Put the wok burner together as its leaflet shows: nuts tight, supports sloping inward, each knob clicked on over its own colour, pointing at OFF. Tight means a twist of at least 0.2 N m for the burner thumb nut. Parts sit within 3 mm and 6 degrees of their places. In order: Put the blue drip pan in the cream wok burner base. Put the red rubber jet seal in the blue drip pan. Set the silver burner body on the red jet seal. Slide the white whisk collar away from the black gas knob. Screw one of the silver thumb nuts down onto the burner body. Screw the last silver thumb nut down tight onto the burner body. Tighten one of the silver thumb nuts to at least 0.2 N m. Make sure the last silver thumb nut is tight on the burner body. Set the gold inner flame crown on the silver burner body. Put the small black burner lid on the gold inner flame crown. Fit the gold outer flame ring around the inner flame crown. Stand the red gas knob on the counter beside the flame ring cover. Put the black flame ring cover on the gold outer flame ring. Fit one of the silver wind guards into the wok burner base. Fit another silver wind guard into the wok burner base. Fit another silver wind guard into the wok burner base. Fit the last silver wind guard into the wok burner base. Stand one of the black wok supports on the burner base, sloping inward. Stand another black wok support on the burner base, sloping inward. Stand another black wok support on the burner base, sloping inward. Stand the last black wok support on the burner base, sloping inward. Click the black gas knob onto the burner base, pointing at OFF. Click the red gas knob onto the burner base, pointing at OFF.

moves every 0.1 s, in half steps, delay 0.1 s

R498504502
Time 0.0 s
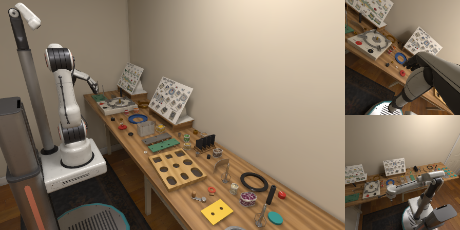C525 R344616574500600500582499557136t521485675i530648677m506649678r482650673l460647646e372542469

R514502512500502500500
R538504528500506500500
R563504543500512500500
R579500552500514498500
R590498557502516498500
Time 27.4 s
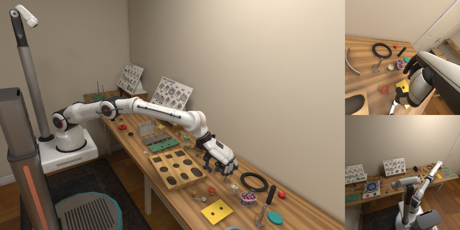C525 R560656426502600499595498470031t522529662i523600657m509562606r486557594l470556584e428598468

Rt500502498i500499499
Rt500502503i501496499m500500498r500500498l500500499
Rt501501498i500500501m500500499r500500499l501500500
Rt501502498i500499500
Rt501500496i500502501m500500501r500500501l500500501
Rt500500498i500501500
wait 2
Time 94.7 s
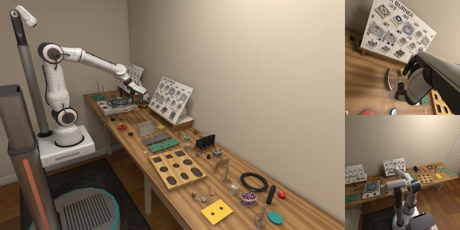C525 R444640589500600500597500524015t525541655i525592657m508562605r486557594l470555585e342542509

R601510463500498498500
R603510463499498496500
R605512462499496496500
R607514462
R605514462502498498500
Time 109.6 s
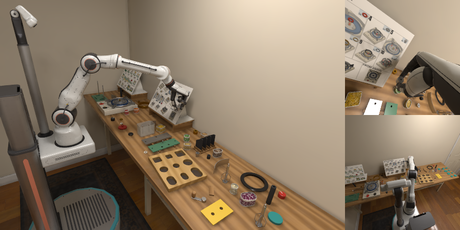C525 R513631568501600500592499539008t522546676i522586678m510564589r486561580l469559572e387555522

R416500575498486502500
R416504573500486502500
R417504568500486502500
R419504568500486502500
R423502567502484502500
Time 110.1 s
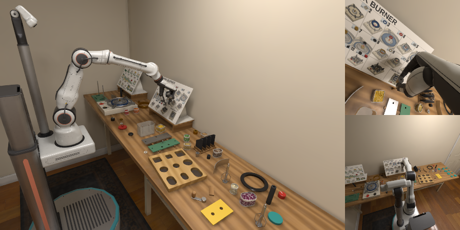C525 R491631588501600499586499550007t522546676i522586678m510564589r486561580l469559572e374549523

R423500567502484502500
R421498566500486502500
R417498568500486502500
R419498568500486502500
R419500568502486502500
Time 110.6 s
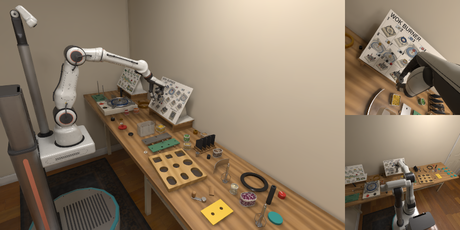C525 R469631607501600499579499562007t522546676i522586678m510564589r486561580l469559572e364546524

R419502568502486502500
R419500568500486502500
R420500564500486502500
R420502564502486502500
R419504568502484502500
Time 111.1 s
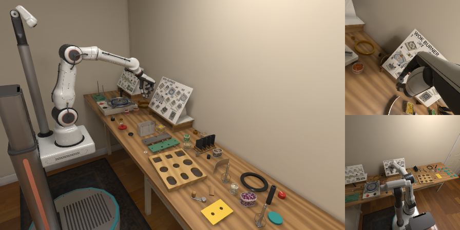C525 R447631625501600499570500572007t522546676i522586678m510564589r486561580l469559572e358545525

R419502568502484502500
R419502566500486502500
R419510566500486502500
R419502570502486502500
R419510568502486502500
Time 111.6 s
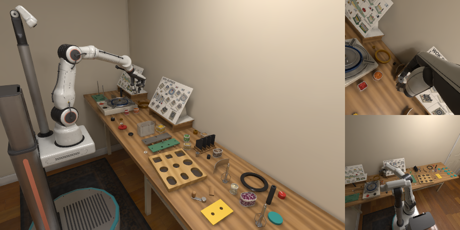C525 R425630644501600499559500581007t522546676i522586678m510564589r486561580l469559572e356545529

R421512568502486502500
R421512568502486502500
R421508568502486502500
R419506566500484502500
R419498566502486502500
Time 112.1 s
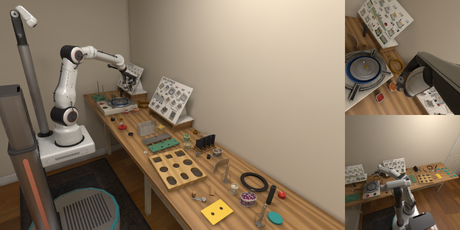C525 R403632664501600499548500588007t522546676i522586678m510564589r486561580l469559572e354548537

R420504564502486502500
R422512563502486502500
R435534553502488502500
R454568537502492502500
R475592519504496501500
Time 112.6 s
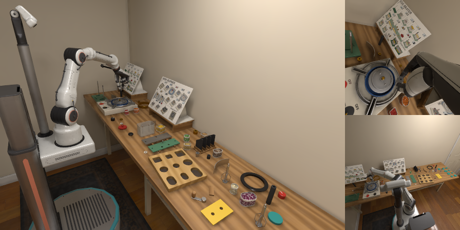C525 R383637681501600499537501593007t522546676i522586678m510564589r486561580l469559572e352552549

R489598506
R500586498502500502500
R503566495
R503540495
R501516496
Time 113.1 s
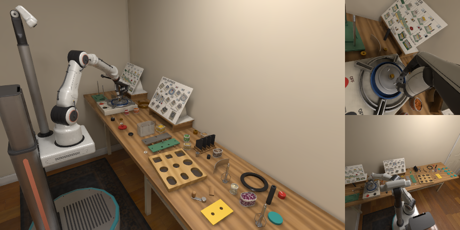C525 R381659683500600499536500593007t522546676i522586678m510564589r486561580l469559572e353556556

R501502496502500500500
hold
hold
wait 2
R501500496
hold
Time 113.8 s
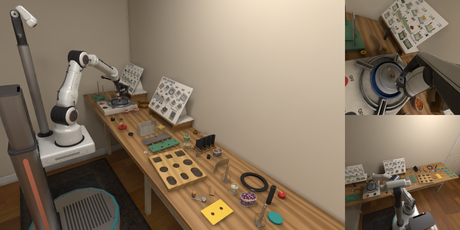C525 R381660683501600500536500593007t522546676i522586678m510564589r486561580l469559572e353556557

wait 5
R499502496
R502506498
R502510498
R502512498
R500512498
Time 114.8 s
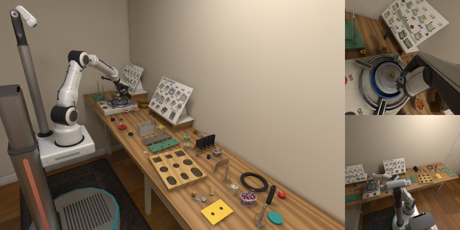C525 R382661682501600500536500593007t522546676i522586678m510564589r486561580l469559572e354557557

R500512498
R499510496
R499510496
R500510498
R500512498
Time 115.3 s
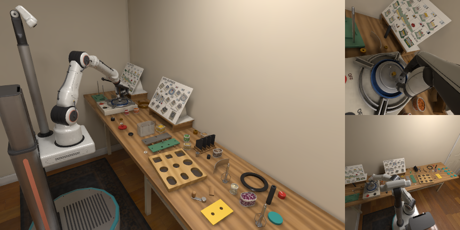C525 R382664682501600500536500593007t522546676i522586678m510564589r486561580l469559572e354557558

R500510498
hold
hold
hold
hold
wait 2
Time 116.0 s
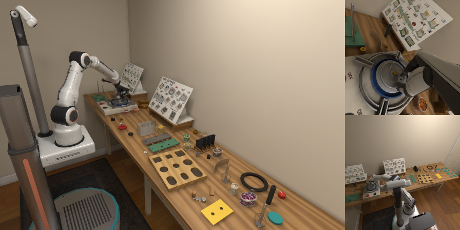C525 R382666683501600500536500593007t522546676i522586678m510564589r486561580l469559572e354558559

hold
R497500496500514500500
R497500496500528500500
R495500497500540500500
R495500497500548500500
R497500496500552498500
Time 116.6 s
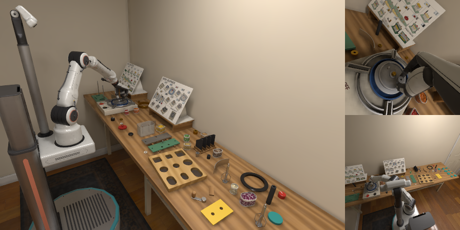C525 R382666683500600500556500583007t520546676i522586678m510564589r486561580l469559572e352558559

R498500498500550498500
R498500498500540498500
R498500498500530498500
R498500498500516498500
hold
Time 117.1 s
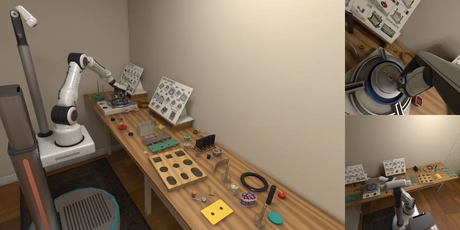C525 R382666682501600501582499557007t520546676i522586678m510564589r486561580l469559572e348561564

hold
R496496503498500500500t503513496i502486495
R497494505t501505499i501494499
R497494505t501500500i500501500
R495496505t501500500
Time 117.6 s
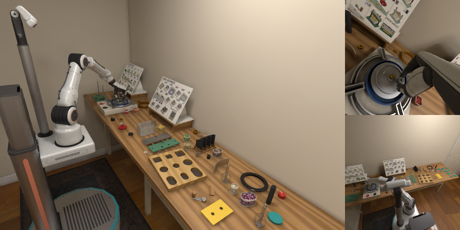C525 R382666683501600499583500556009t519545677i522586678m510564589r486561580l469559572e348562565

R488498514t501499500i500502500
R479500520t501499500i499502500
R470502504
R468502483t501499500i500502500m500500503r500499502l500499502
R488498478m499498510r500500505l500499505
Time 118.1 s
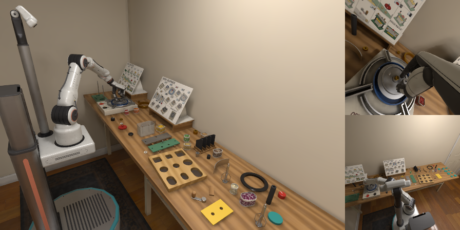C525 R376666686501600500583500556013t519543677i522589679m510564589r486561580l469559572e347563567

R513500481t501500500r500497508l500498504
R524502477t501500500i499497499m500499507r500498506
R523502469m500500503r500498504l501500502
R513504463i499494498m500500502r500499502l501500502
R506504466i500490498l501500502
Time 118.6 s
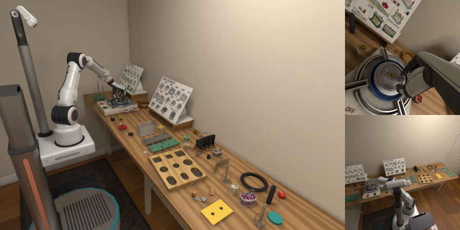C525 R379665681501600500582499557016t521542677i521597679m509562600r486558589l469557578e347560563

R516502489i501489497r500500501l500499502
R528500511i501489497
R539500523i500492498l501499501
R537500522i499500501m500500501r500500501l501500502
R513498514i499503501m500500503r500500502l501500502
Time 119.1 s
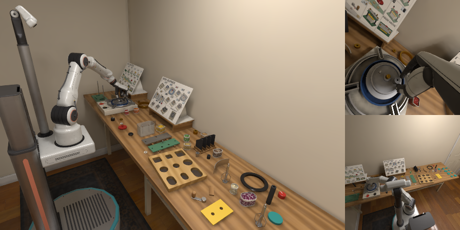C525 R386665682501600499582500557012t520540677i522586677m509562601r486558590l469556580e349561564

R488498512i499504501
R477500517t504506499l500499501
R478500522t508507499
R485500529t511509499
R491500528t512513498
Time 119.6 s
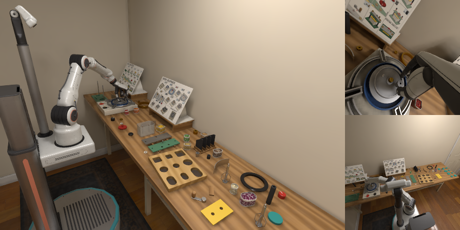C525 R383665686501600499582500557022t516533678i521591678m509562603r486558592l469555583e349564567

R485502507t508516497
R472502483t502512497
R464498472t501507499
R466500470t498499501l501500501
R490500478t496494502m500500501r500500501
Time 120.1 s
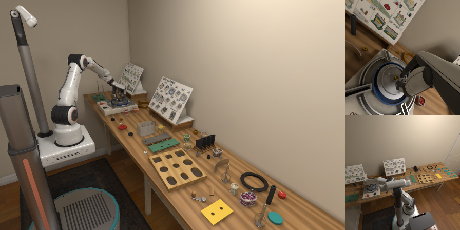C525 R377666685501600500582499557005t526550675i521591678m509562603r486558592l469555583e347563567

R513502481t496493501
R522504478i500496499
R521504470i500495499
R512504465i500492498
R504502469i500490498
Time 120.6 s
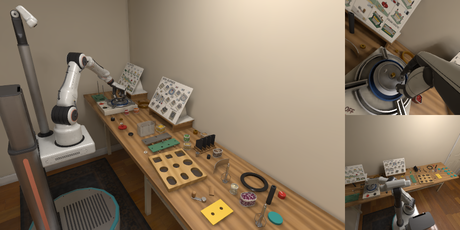C525 R380665681501600500582499557015t521543676i521597679m509562604r486558593l470555584e347560563

R514502489i501489498
R529504513i501489498
R539504523i501492498
R535502522i499500500
R511500516i499504501m499500501r500500501l500500501
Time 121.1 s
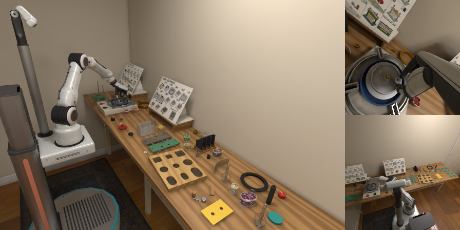C525 R386666682500600499582500557012t521540677i522585677m509562604r486558593l470555584e349561564

R488498514i499505501
R477500519t504507500
R478500522t508507500
R485500529t512510499
R491500528t513514498
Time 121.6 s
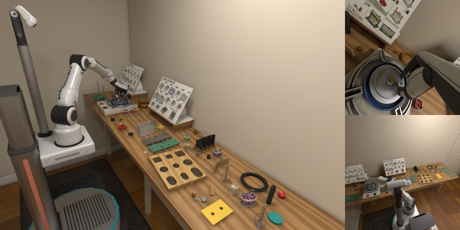C525 R383666686501600499582500557021t515533678i522589678m509562606r486558594l470555585e349564567

R485500507t509517497
R472498483t503512497
R462496472t502509498
R464496470t500502499
R487500476t496494501
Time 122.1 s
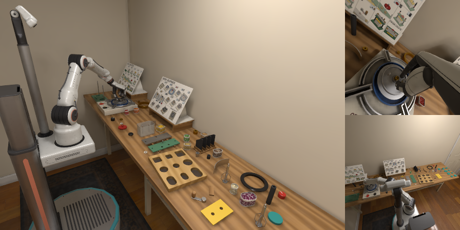C525 R376666685501600500582499557004t527551675i522589678m509562606r486558594l470555585e347563567

R513502481t495492502
R522504476
R522504465
R513504461i499493499
R506504466i500490498
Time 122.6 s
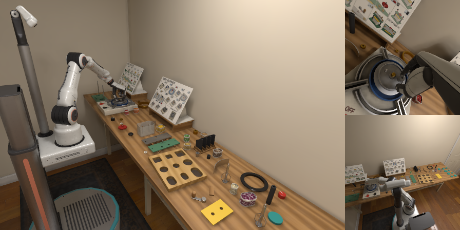C525 R379666680501600500582499557016t522543677i521598679m509562605r486558594l470555585e347560563

R515502491i501489498
R529502515i501489498
R537502526
R535502524i500499500
R511500516i499504501
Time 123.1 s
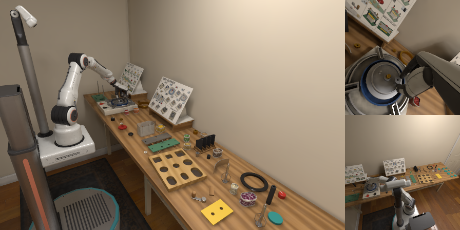C525 R386666682500600499582500557012t521540677i522586677m509562605r486558594l470555585e349561564

R488500512
R479500518t505508499
R480500524t508508499i500502500
R487500529t511511498
R493500528t511515498
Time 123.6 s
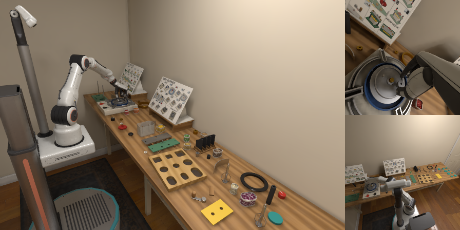C525 R383666686500600499582500557022t517533678i522589678m509562605r486558594l470555585e349564568

R487500508t506517497
R472500483t502512497
R462500472
R463500474t501503499
R486500478t497494502
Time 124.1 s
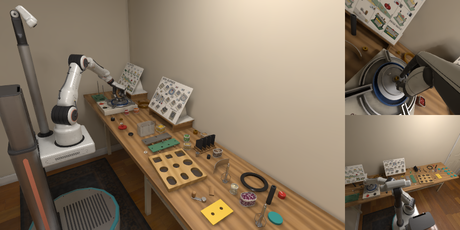C525 R377666686501600500582499557004t526551674i522590678m509562605r486558594l470555585e347564567

R513500481t496492502
R524500475
R522502467
R513502461i499495499
R506502466t499499500i499492498
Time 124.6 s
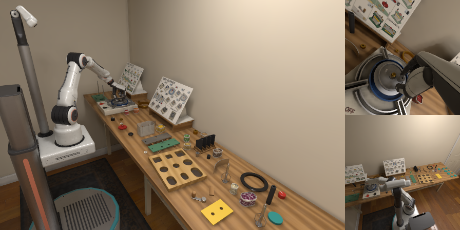C525 R379666681501600500582499557015t522543676i522597679m509562605r486558594l470555585e347560563

R514502489i500490498
R527502513i500490498
R537500524i500493498
R535500522i499500500
R513500518i499503501
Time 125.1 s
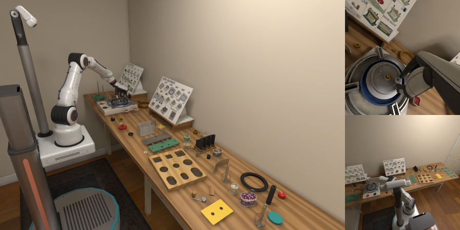C525 R386666682501600499582500557012t521540677i522586677m509562605r486558594l470555585e349561564

R490500512t502505500
R485500507t505507499i500502500
Rt508508499
Rt510509499
Rt511510499
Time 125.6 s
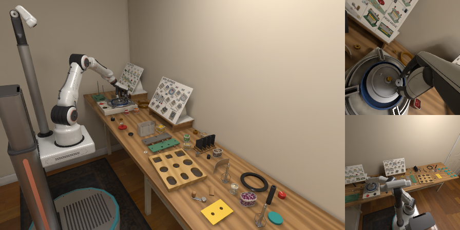C525 R385666684501600499582500557017t515537677i522589678m509562605r486558594l470555585e350563566

R497500505t512511499
R490500514t512512498
R486500523t513514498
R490500532t515516497
R496500531t512519496
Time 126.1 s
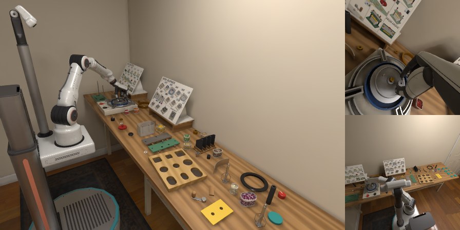C525 R383666686500600499582500557019t523535678i522589678m509562605r486558594l470555585e349564567

R487502505t503515496
R471500485t503515497
R461500477
R463498474t501505499
R487500476t497496501
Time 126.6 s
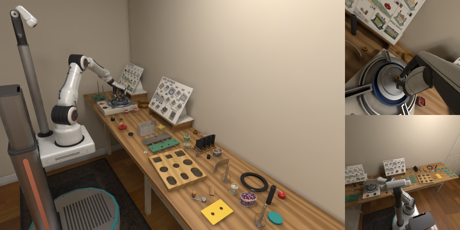C525 R377666686501600500582499557000t528554674i522590678m509562605r486558594l470555585e347564567

R513500481t494490502
R524502477t494490502
R522502467t496493501
R513502461i499496500
R504502467i499493499
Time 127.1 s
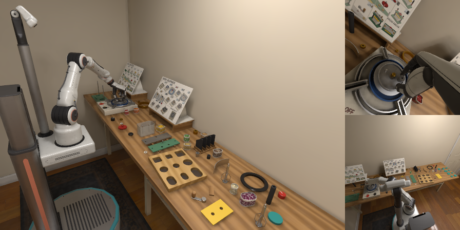C525 R380666681501600500582499557015t521543676i522596679m509562605r486558594l470555585e347561564

R512502490i499491498
R527504513i500490498
R537504524
R535502522i500499500
R513504518t503503500i499502500
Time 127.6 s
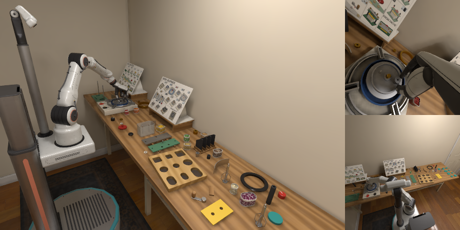C525 R386666682500600499582500557012t519540677i522587678m509562605r486558594l470555585e349561564

R488504514t503505500i500503501
R479504516t505508499
R480502522t509508499i500502500
R485504529t512510499
R487504531t514514498
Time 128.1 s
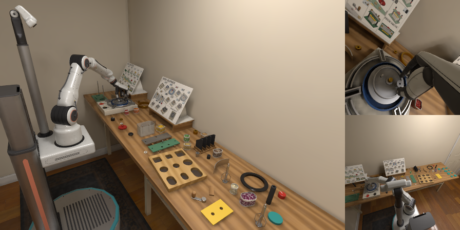C525 R384666686501600499582500557022t514533677i522590678m509562606r486558594l470555585e349564567

R483506509t511518497
R472506481t504513497
R464498472t503509498
R465498474t500503500
R486500478t495494501
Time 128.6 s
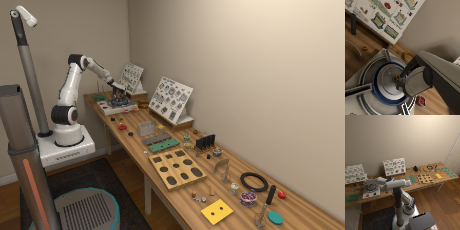C525 R376667685501600500582499557004t527551675i522590678m509562606r486558594l470555585e346563566

R513502481t494492502
R524502477i499498500
R522502467t498497501
R511502463i499495499
R504504467i499492498
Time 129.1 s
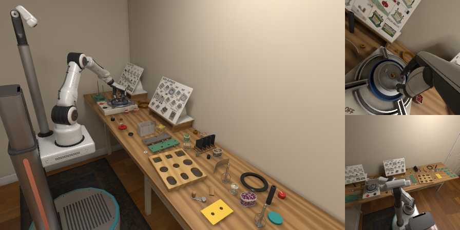C525 R380666681501600500582499557015t521543677i521597680m509562605r486558594l470555585e347561564

R514504489i500490498
R528504511i500490498
R537504522i500493498
R535502524
R514500520t504505499i499502500
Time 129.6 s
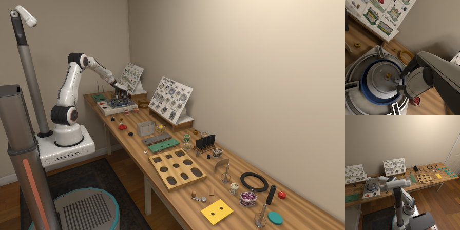C525 R386667681501600499582500557014t517538678i522584676m509562605r486558594l470555585e349561564

R489500516t506508498i498504501
R475498519t509510498i499505501
R476498527t513510499i499504501
R480500534t518511499
R482500536t522512499
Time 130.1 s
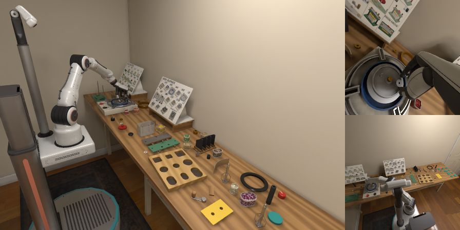C525 R385667685501600498582500557020t506536676i521593678m509562606r486558594l470555585e349564567

R472504515t524516498
R464504492t516522496i501491499
R460508473t505510497i501495499
R467502474t501504499i500499500
R490500479t492494502
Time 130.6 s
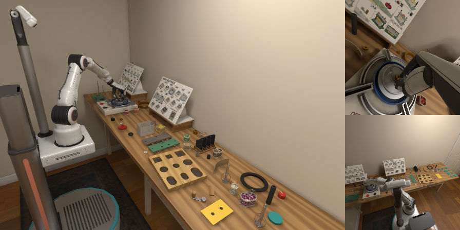C525 R375667685501600500582499557003t532552674i522591678m509562605r486558594l470555585e346563566

R515500483t490491503
R524502475t492493502
R522502467i499497499
R511502463i499493498
R504504467t499499500i500491498
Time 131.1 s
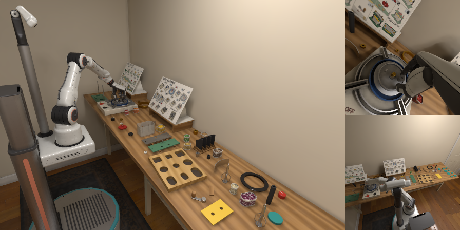C525 R380666681501600500582499557014t522544677i521597679m509562605r486558594l470555585e347561564

R514504485t499498500i500489497
R528504507i501489497
R536504520i501492498
R535502522
R512500520t502506499i499503501
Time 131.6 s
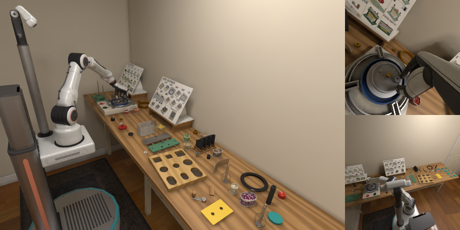C525 R385667681501600499582500557013t518538677i523584676m509562605r486558594l470555585e349561564

R489500516t505512498i500502501m500500497r500500497l501501497
R477498519t507506500i499506502m500500501r500499500l501500500
R476500527t510506499m500500501l500500501
R480500534t514507500i500503501
R482500536t516509500
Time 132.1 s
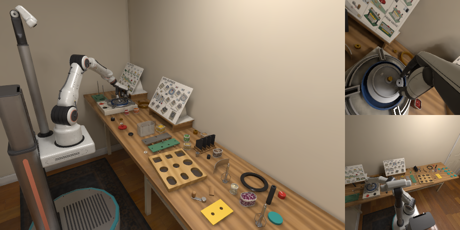C525 R385666685501600498582500557021t508536676i521594679m509562606r486557594l470555584e349564567

R476506515t519515498i500498499
R473508487t512516497i500498499
R466504470t506507498
R467494474t499500500
R488500478t493495501
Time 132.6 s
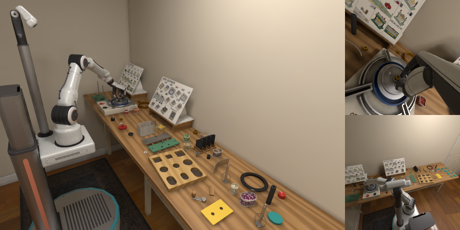C525 R376667686501600500582499557006t530549675i522590678m509562606r486557594l470556585e347564567

R513502481t493494501
R524504477t495496501i499498500
R522504467
R513502461i498494499
R506502464i499491498
